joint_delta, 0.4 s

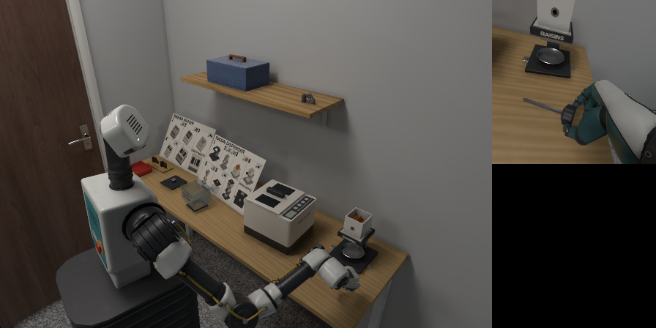R joints 29 27 81 38 -67 13, 597 -369 827, 8 34 -94, 98 -19 2, 18, tips 15 24 124, 15 71 125, 6 44 63, -10 41 57, -22 42 51. Torso joints 318. Base. Camera -196 -887 1804, 52 71 -48, 80 -59 0

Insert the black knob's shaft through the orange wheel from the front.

R465445604304492720485t503527491i504473491m500501499r499500500l500500500 B500500500
